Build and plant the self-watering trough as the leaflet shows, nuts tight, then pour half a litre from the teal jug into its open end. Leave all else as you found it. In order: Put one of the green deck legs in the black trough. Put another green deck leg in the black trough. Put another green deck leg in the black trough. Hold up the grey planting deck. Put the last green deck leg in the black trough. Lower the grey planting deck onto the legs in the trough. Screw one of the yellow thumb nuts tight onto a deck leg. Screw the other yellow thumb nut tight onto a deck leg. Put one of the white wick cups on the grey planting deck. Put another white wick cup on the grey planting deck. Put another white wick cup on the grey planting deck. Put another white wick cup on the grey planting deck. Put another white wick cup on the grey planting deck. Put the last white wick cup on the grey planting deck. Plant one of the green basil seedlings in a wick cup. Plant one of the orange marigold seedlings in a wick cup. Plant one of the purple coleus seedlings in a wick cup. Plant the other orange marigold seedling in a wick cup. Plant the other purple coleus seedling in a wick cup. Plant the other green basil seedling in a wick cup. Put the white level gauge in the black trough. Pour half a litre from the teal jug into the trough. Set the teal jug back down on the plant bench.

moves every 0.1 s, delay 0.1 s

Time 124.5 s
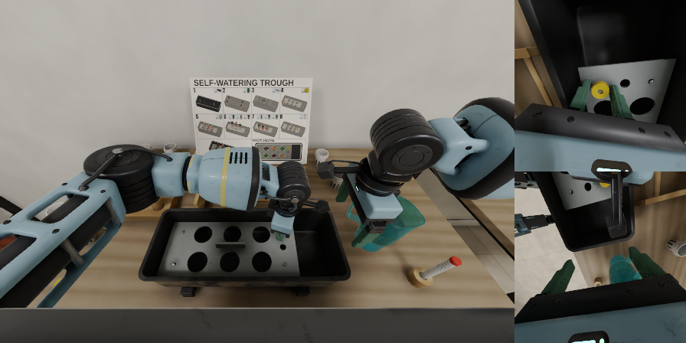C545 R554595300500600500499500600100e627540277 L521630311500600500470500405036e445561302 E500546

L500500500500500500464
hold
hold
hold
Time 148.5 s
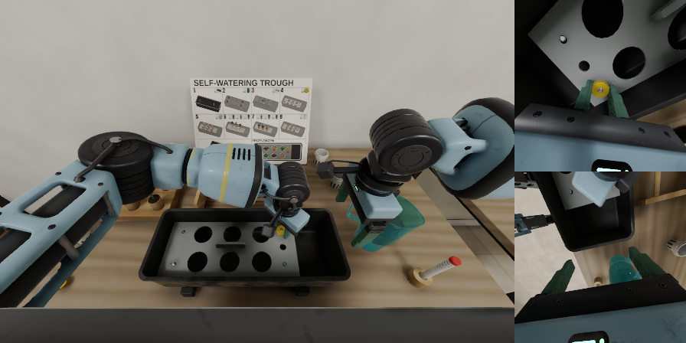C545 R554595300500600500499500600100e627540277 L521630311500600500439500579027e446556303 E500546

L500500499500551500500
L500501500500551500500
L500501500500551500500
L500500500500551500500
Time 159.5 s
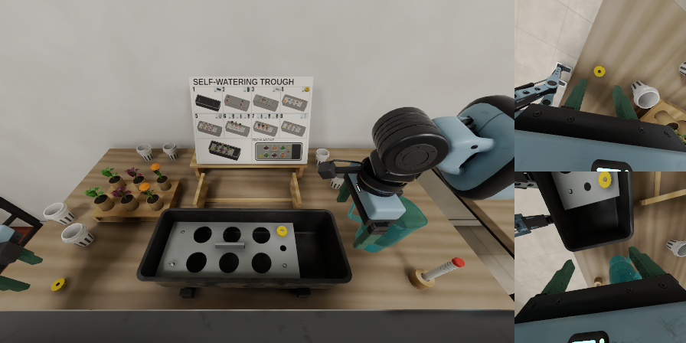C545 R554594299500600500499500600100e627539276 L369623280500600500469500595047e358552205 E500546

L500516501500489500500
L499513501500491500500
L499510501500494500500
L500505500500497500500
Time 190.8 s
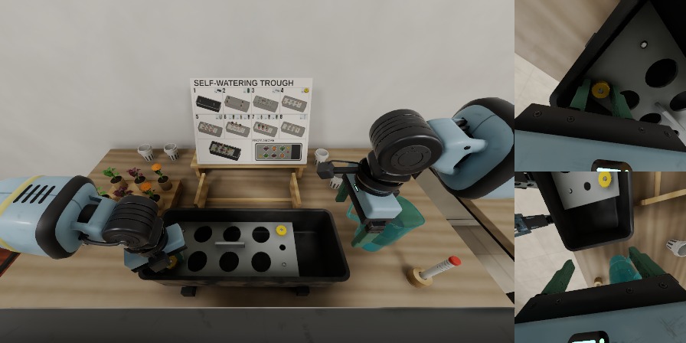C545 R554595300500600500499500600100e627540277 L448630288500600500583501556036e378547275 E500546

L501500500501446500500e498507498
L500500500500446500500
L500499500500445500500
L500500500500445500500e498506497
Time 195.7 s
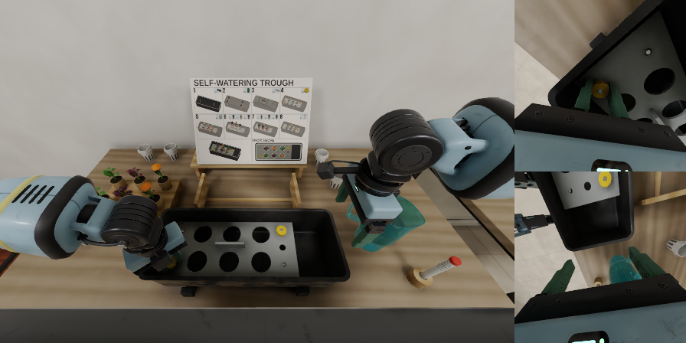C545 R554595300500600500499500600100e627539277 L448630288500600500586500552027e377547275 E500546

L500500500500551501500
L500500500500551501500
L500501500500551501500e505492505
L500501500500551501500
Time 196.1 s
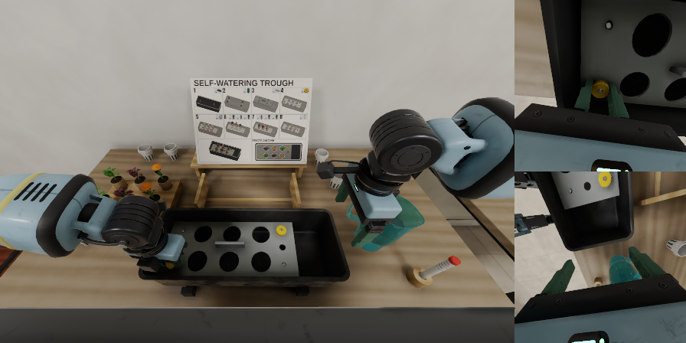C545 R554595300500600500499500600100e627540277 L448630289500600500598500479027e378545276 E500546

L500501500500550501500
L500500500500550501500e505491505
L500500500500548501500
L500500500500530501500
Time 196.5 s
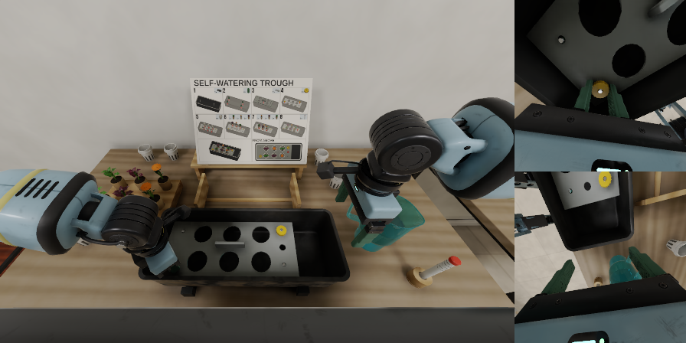C545 R554595300500600500499500600100e627539277 L448630288500600500558500418027e380541277 E500546

L500500500500511501500
hold
L500500500500500500500
hold
L500500500500500500515
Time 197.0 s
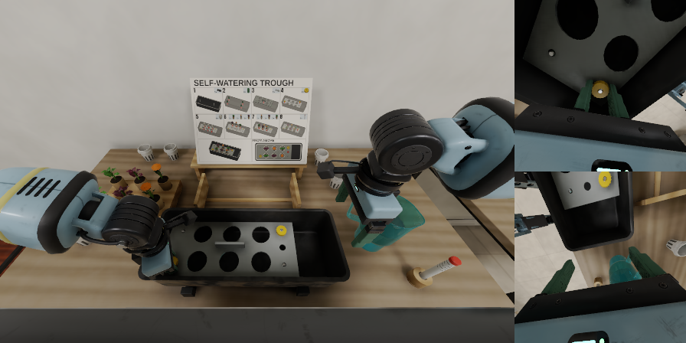C545 R554595300500600500499500600100e627539277 L448630288500600500542500409027e381539278 E500546

L500500500500500500508
L500499500500496500500
L500499500500477500500
L500500500500457500500
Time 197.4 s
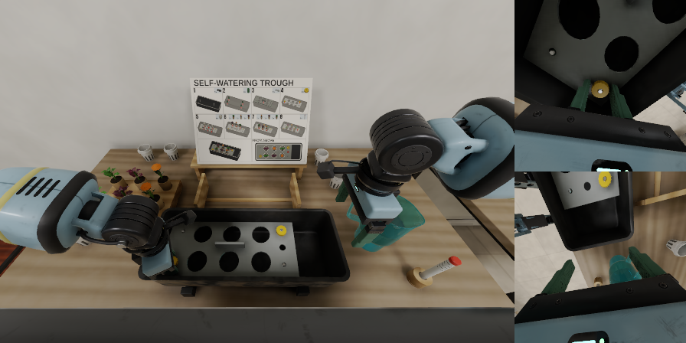C545 R554595300500600500499500600100e627539277 L448630288500600500544500410035e380540278 E500546

L500501500500447500500e497507498
L500500500501446500500
L500500500500445500500
L500500499500445500500e497508497
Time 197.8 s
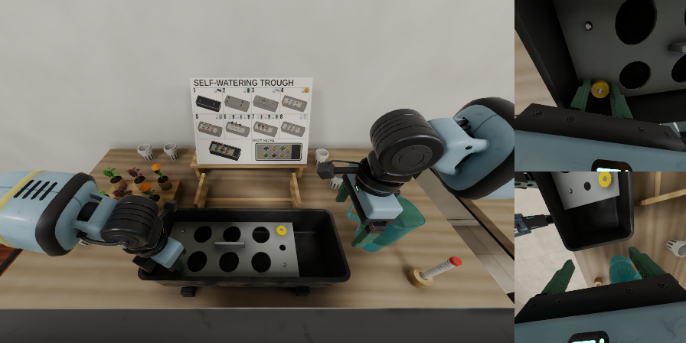C545 R554595300500600500499500600100e627539277 L448630288500600500595501469035e379542277 E500546

L500500500500445500500
L500500500500445500500
L500500500500445500500e498507497
L500500500501446500500
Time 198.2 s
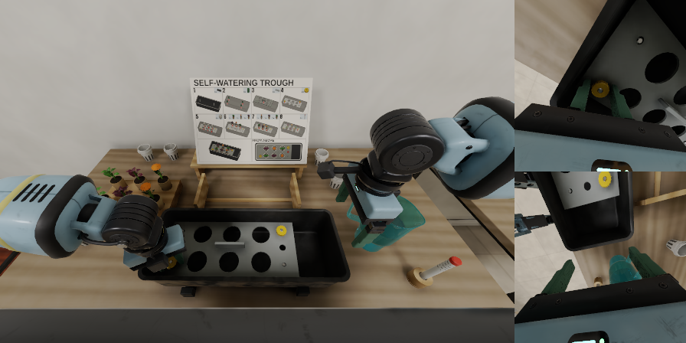C545 R554595300500600500499500600100e627539277 L448630288500600500587501549035e378546275 E500546

L500500500501445500500
L500500500500445500500e498507498
L500500500500445500500
L500500500501445500500
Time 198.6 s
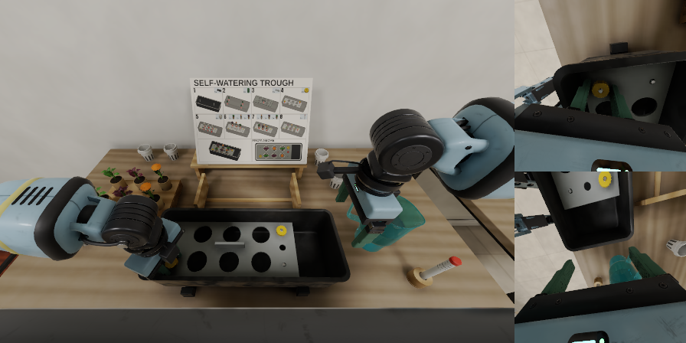C545 R554595300500600500499500600100e627539277 L448630288500600500525500597035e377549274 E500546

L500500500501445500500e499505497
L500500500500446500500
L500500501500445500500
L500501500500445500500e499507498
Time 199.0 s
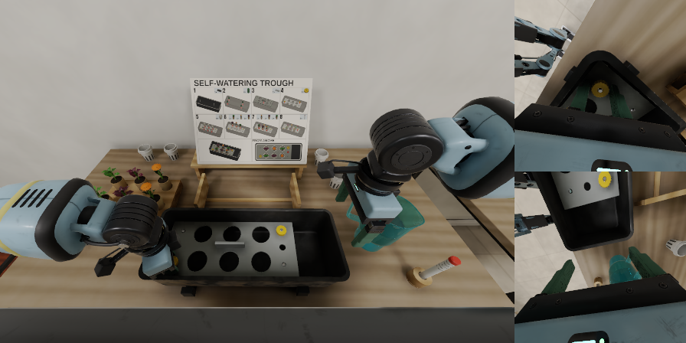C545 R554595300500600500499500600100e627539277 L448630289500600500447500585035e376552273 E500546

L500500500500445500500
L500500500500445500500
L500500500500445500500e499506498
L500500500501445500500
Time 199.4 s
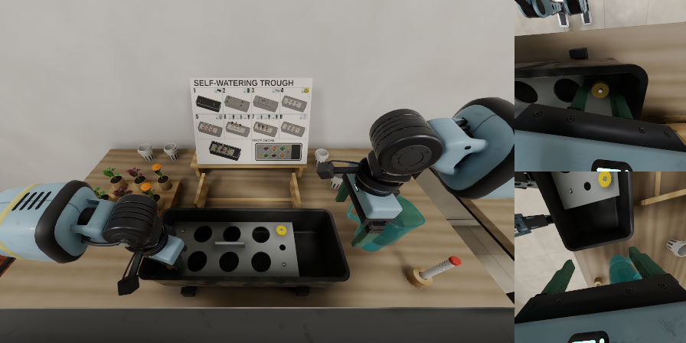C545 R554595300500600500499500600100e627539277 L448630289500600500402500519035e375556272 E500546

L501500500501445500500
L501500500500446500500e500506498
L500500500500446500500
L500500500500445500500
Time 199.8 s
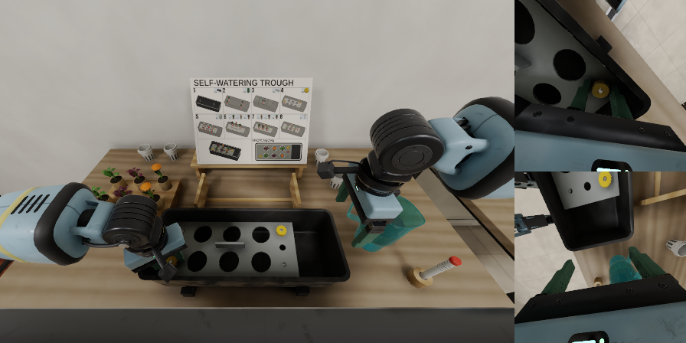C545 R554595300500600500499500600100e627540277 L448630289500600500419500442035e375558271 E500546

L500501499500445500500e500506499
L500501500500449501500
L500501500500468500500
L500500500500488500500
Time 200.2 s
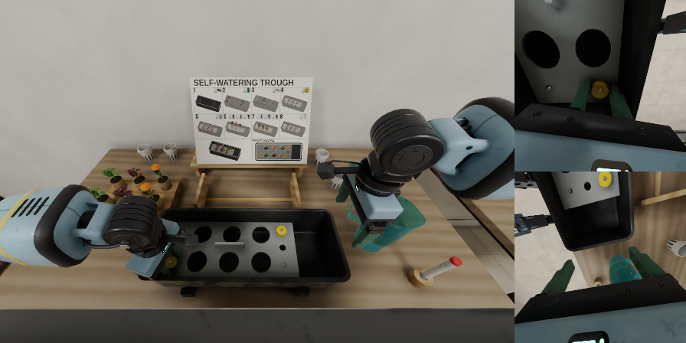C545 R554595300500600500499500600100e627539277 L448630288499600500481500402035e375561270 E500546

hold
L500500500500500500464
hold
hold
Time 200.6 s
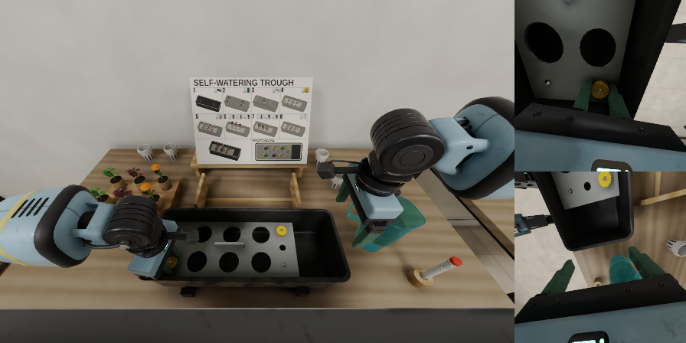C545 R554595300500600500499500600100e627539277 L448630288499600500485500401028e375561269 E500546

hold
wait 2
L500500500500521500500
L500500500500542500500e501493502
L500500500500550500500
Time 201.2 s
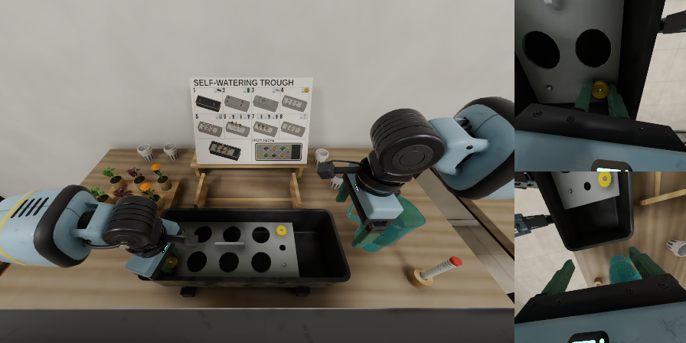C545 R554595300500600500499500600100e627539277 L448630288499600500465500406028e375561269 E500546

L500500500500551500500
L500500500499551500500
L500499500499551500500e501492504
L500499500500551500500
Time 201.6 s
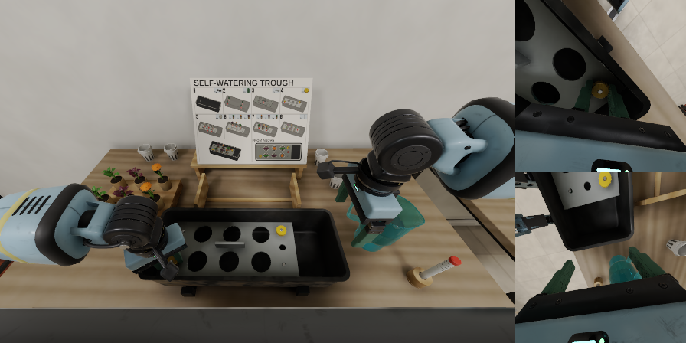C545 R554595300500600500499500600100e627540277 L448630288500600500411500455028e375559270 E500546

L500499500500551500500
L500499500500551500500e502492503
L500499500500551500500
L500499500500551500500
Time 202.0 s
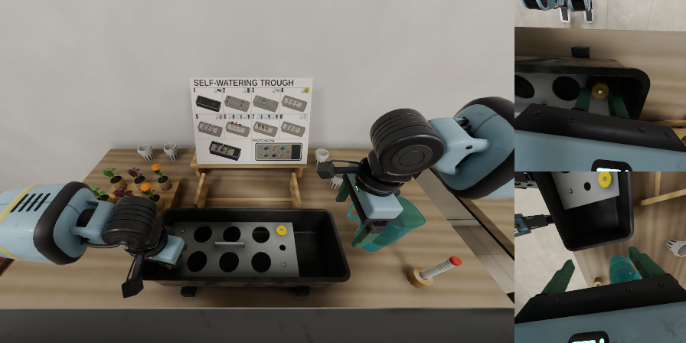C545 R554595300500600500499500600100e627539277 L448630288500600500404500529028e375556271 E500546

L500499500500551500500e502493503
L500499500500551500500
L500499500500551501500
L500499500500551501500e503492504
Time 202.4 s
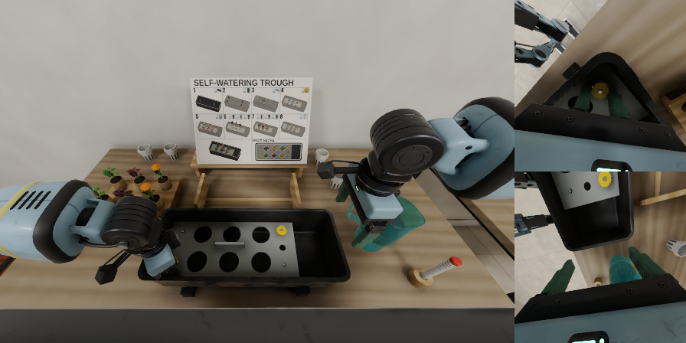C545 R554595300500600500499500600100e627539277 L448630288500600500449500586028e376553272 E500546

L500499500499552500500
L501499500499552500500
L501499500499551500500e503493504
L501499500499552500500
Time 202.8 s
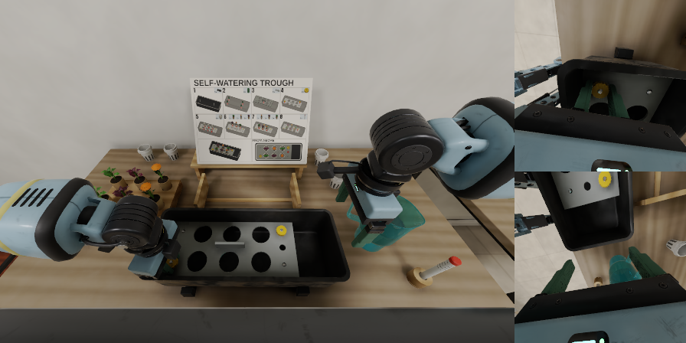C545 R554595300500600500499500600100e627539277 L448630288500600500522500598028e376550274 E500546

L501499500499552500500
L501499499499552500500e503491504
L500500499499552501500
L501500499500552501500
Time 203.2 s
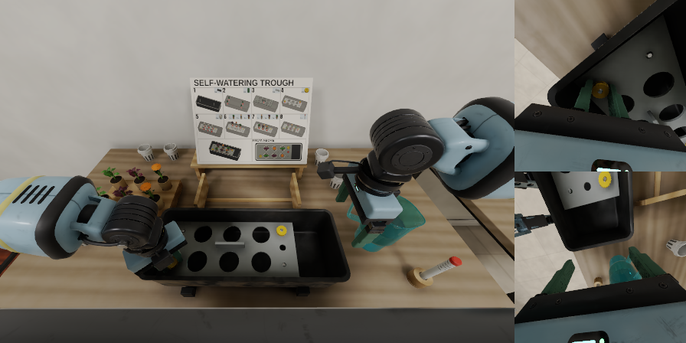C545 R554595300500600500499500600100e627539277 L448630288500600500583500556028e377547275 E500546

L500500499500552501500e504492504
L500500500499552500500
L501500500499549499500
L500500500500531500500
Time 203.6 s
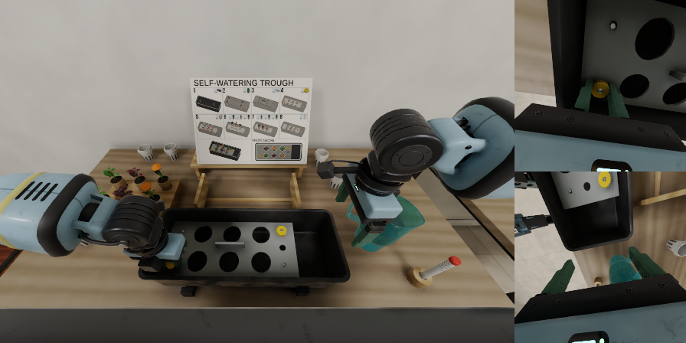C545 R554595300500600500499500600100e627539277 L448630289500600500599500486028e379544276 E500546

L500500500500513500500
hold
hold
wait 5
L500500500500513500500
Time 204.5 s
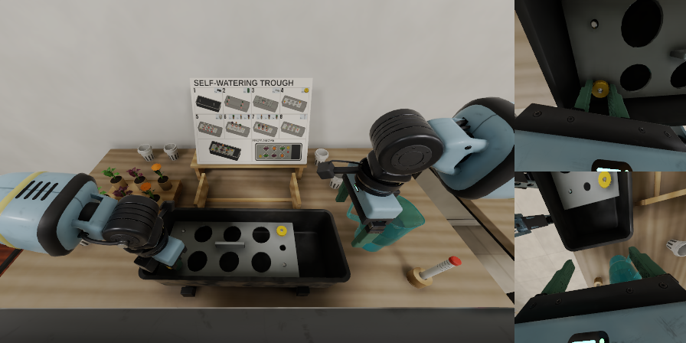C545 R554595300500600500499500600100e627539277 L448630288500600500595500468028e379543276 E500546

L500500500500525500500e503493503
L500500500500530500500
L500500500500530500500
L500500500500531500500
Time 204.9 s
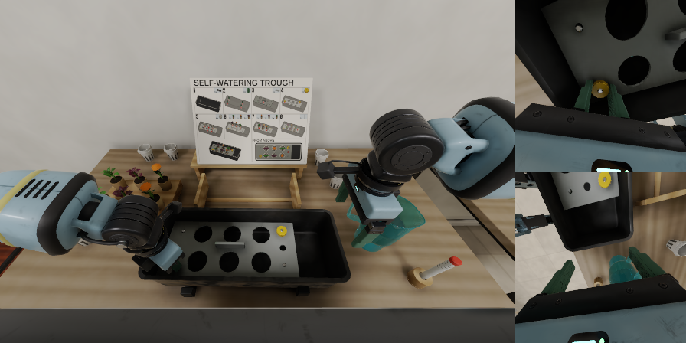C545 R554595300500600500499500600100e627539277 L448630288500600500582500443028e379542277 E500546

L500500500500532500500
L500500500500531500500
L500500500500528500500e504493503
L500500500500518500500
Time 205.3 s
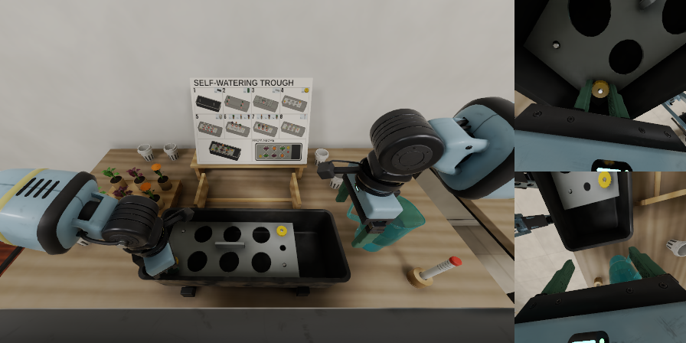C545 R554595300500600500499500600100e627539277 L448630288500600500550500413027e380540278 E500546

hold
L500500500500503500500
hold
hold
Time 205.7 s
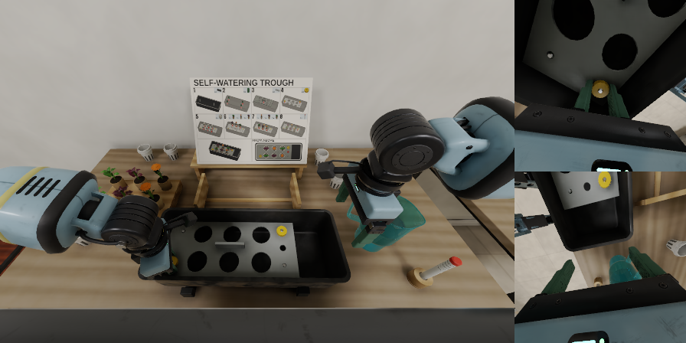C545 R554595300500600500499500600100e627539277 L448630288500600500537500407027e381539278 E500546

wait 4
L500500500500501500515
L500500500500500500509
hold
hold
hold
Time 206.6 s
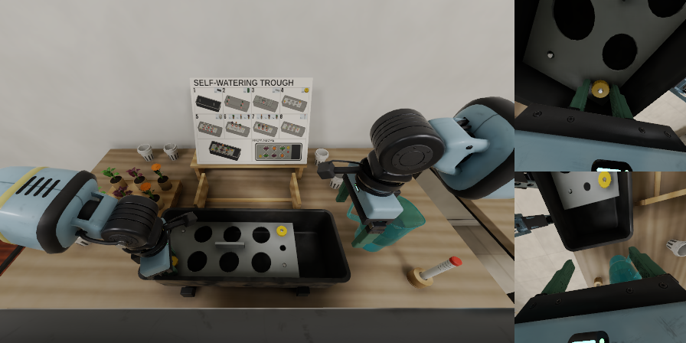C545 R554595300500600500499500600100e627539277 L448630288500600500537500407036e381539278 E500546

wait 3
L500491500500497500504
L500480499500494500500
L500470499500491500500
L499466501500488500500
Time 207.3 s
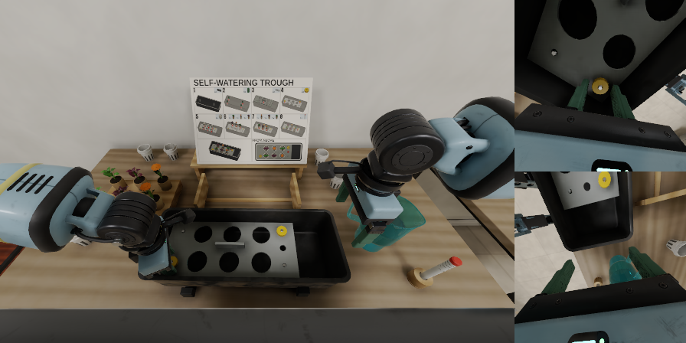C545 R554595300500600500499500600100e627539277 L448626288500600500541500409040e380537277 E500546

L495469503500485500500
L490476504500483500504
L486486505500482500500e489494484
L483494506500482500503
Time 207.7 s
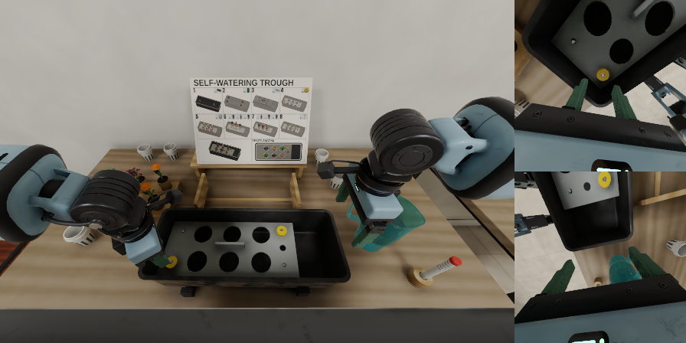C545 R554595300500600500499500600100e627539277 L446613289500600500559500419044e375532271 E500546

L482498507500482500500
L481499506500482500500
L481499506500482500500
L481499507500481501505e489511484
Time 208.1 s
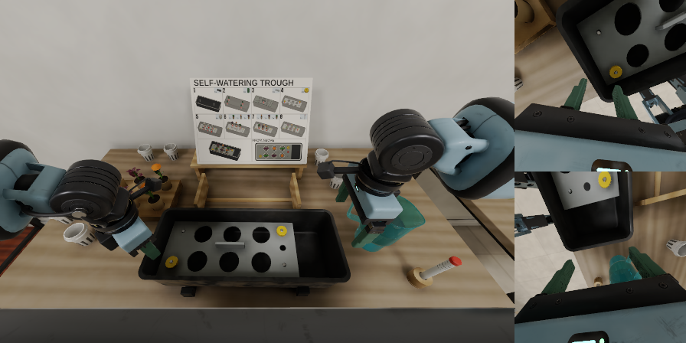C545 R554595300500600500499500600100e627539277 L438611292500600500579500438047e370532263 E500546

L481499507500481501500
L481499507500482500503
L482500506500482500500
L483498507500482500503
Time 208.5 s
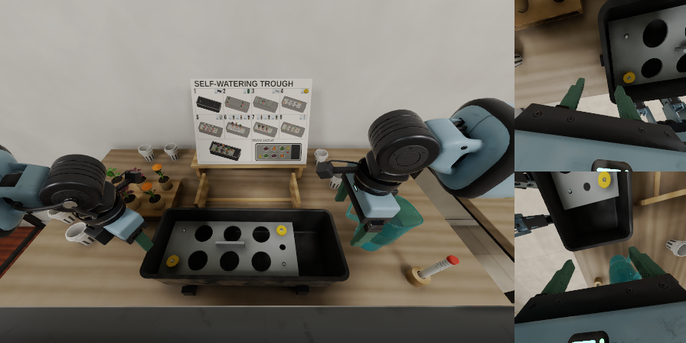C545 R554596301500600500499500600100e627540278 L430612295500600500593500462055e366537257 E500546

L482498507500482500500
L480498507500482500500
L474498508500482500500
L467499510500482500505
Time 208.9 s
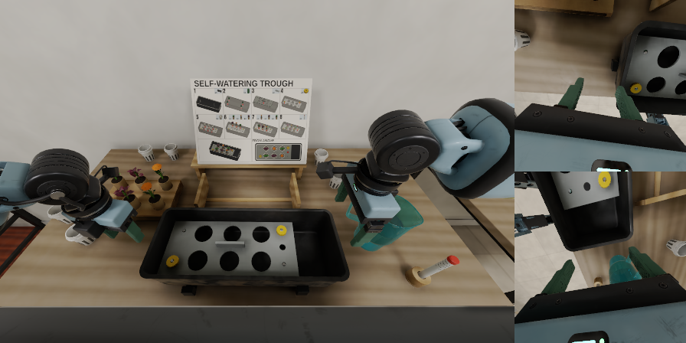C545 R554596301500600500499500600100e627540278 L422611298500600500599500489058e363539251 E500546

L461499510500484500500
L457500510500486501500
L455500511500487501500
L455500511500487500504
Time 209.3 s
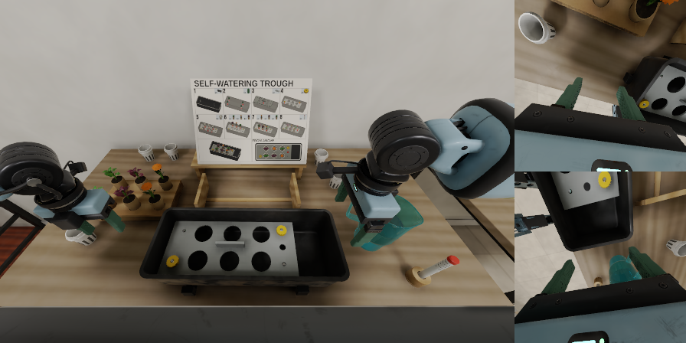C545 R554596301500600500499500600100e627540278 L406611302500600500599500513063e360542242 E500546

L454501511500487500500
L453502511500488501500
L454502511500488501500
L456502510501488500504
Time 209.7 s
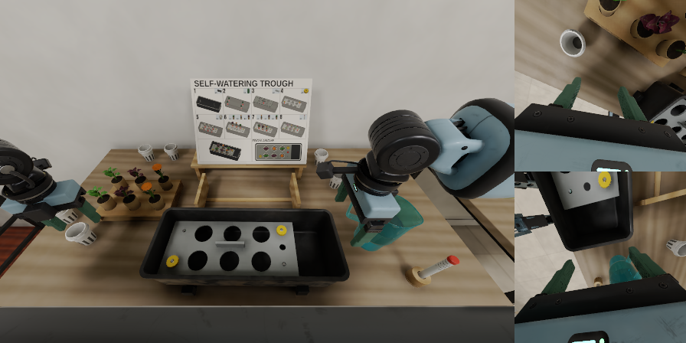C545 R554596301500600500499500600100e627540278 L386611307500600499595500531067e358544236 E500546

L461504509501488500500
L467506508500489501500
L479512506500490501500
L489518503500491501500
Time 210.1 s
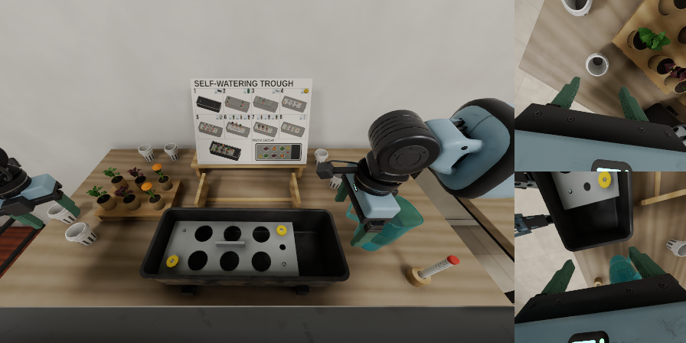C545 R554596301500600500499500600100e627540278 L371612311501600500589500546071e358545236 E500546

L496518501500493500500
L500514500500495500505
L501508500
L501503500501499500497
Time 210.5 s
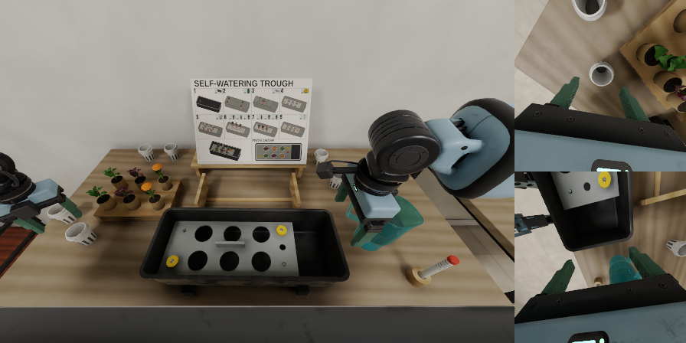C545 R554596301500600500499500600100e627540278 L366620312500600499582500557076e359546238 E500546

hold
L500500500500500500500
L500500500
hold
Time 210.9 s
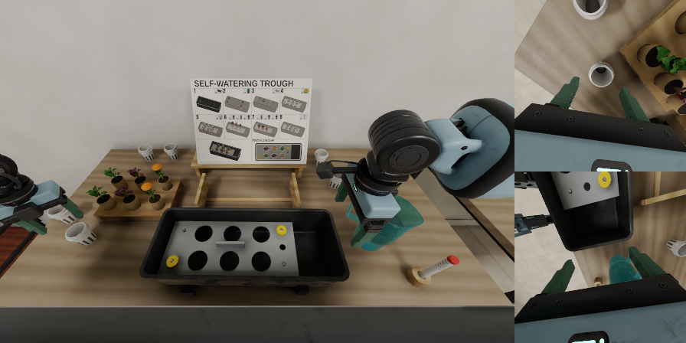C545 R554596301500600500499500600100e627540278 L366621312500600500582500558073e359546238 E500546

hold
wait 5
L500507501500500500497
L500514501500500500504
L500518501
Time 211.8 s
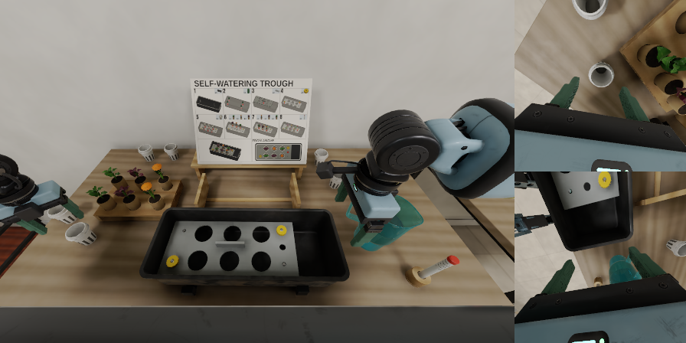C545 R554596301500600500499500600100e627540278 L366622312500600500582500558072e359546238 E500546

L500519501
L501518501
L501515501500500500496
L500511501
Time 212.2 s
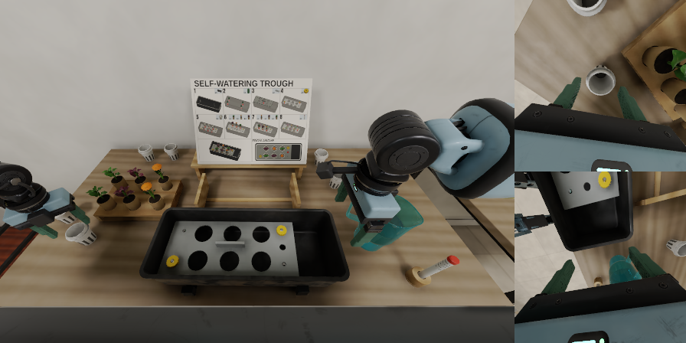C545 R554596301500600500499500600100e627540278 L367629312500600500582500557067e359547241 E500546

L500508500
L500505500
hold
hold
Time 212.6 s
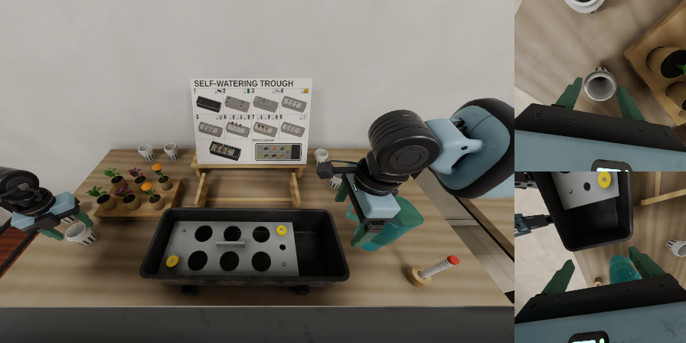C545 R554596301500600500499500600100e627540278 L367633312500600500582500558063e360548242 E500546

L500500500500500500460
L500500500500500500460
L500500500500500500460
L500500500500500500490
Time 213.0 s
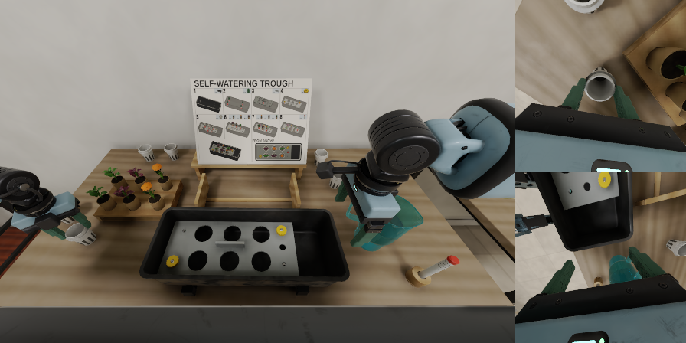C545 R554596301500600500499500600100e627540278 L367633312500600500582500558050e360548242 E500546

L500500500500500500490
L500500500500500500490
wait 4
L500490500
L500480500
L500470500
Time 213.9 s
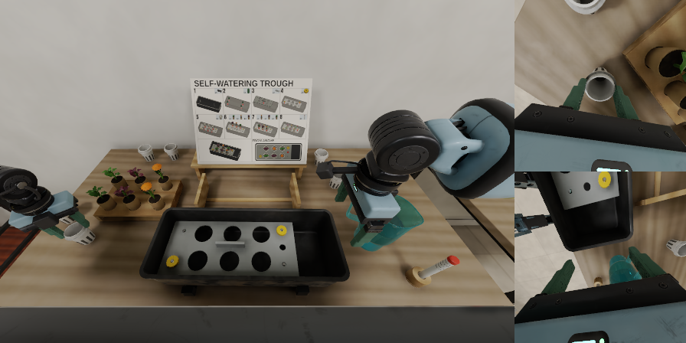C545 R554596301500600500499500600100e627540277 L367630312500600500582500558049e360548241 E500546

L500464500
L501459500
L502456499500500500500
L505455499
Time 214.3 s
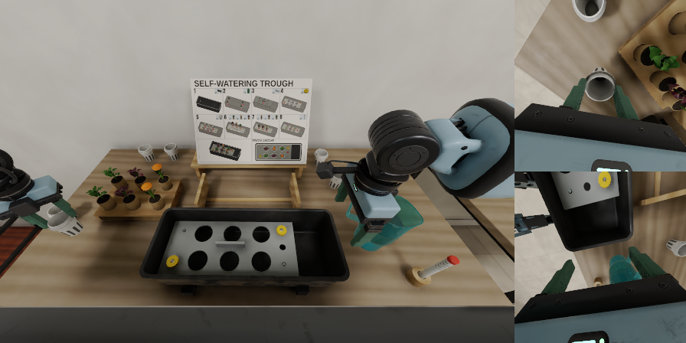C545 R554596301500600500499500600100e627540278 L367615312500600500582500558049e359546237 E500546

L512459499
L525472497
L537486494
L544494492
